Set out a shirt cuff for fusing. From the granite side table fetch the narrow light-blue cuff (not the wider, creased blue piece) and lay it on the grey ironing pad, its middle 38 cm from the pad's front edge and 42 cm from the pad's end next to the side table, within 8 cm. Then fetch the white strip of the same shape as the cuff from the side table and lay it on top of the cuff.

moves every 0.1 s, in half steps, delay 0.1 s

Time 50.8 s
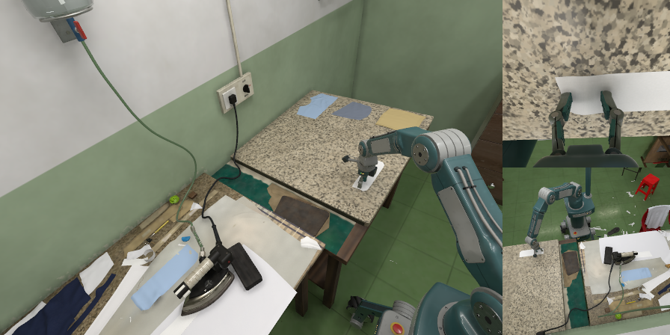C542 R590714443500600500566500576037

hold
hold
R501502496
R501502496500500500493
hold
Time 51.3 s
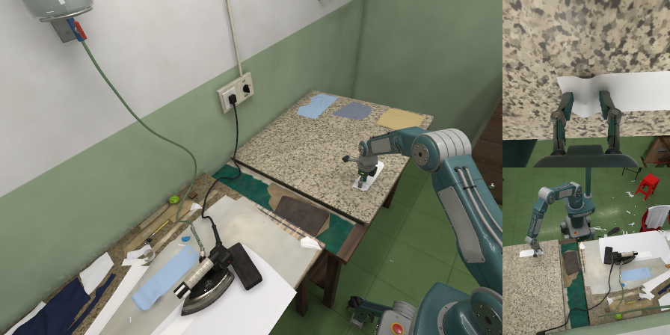C542 R590713443500600500566500576032

R501502496500500500494
hold
R501502496500500500495
hold
R501502496500500500494
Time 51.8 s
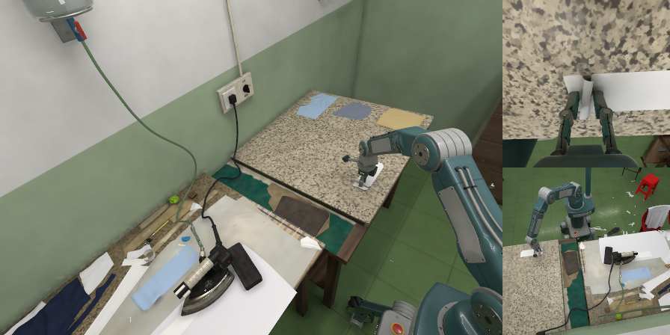C542 R590713443500600500566500576018

hold
R501500498498500499493
R501500498498500499494
R501500496500500500495
R501500496500500500495
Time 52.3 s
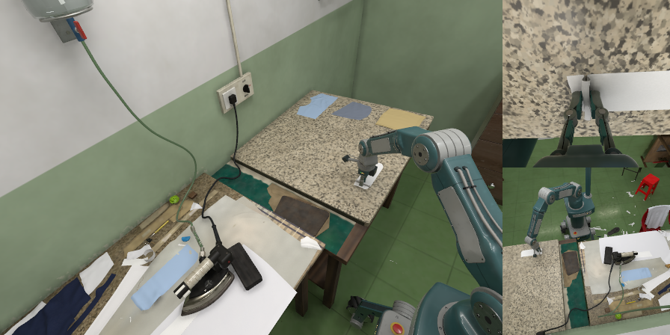C542 R590713443500600500566500575009

R501500496500500500495
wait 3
R501498496
R501494496
R501490498
R501484498
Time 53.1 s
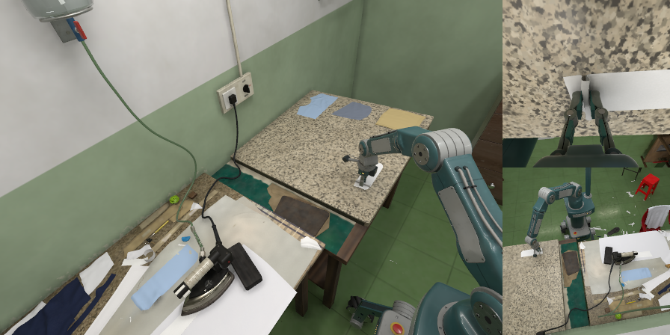C542 R590713443500600500566500575009

R501474498
R501468498
R501462498
R501456498
R501452498
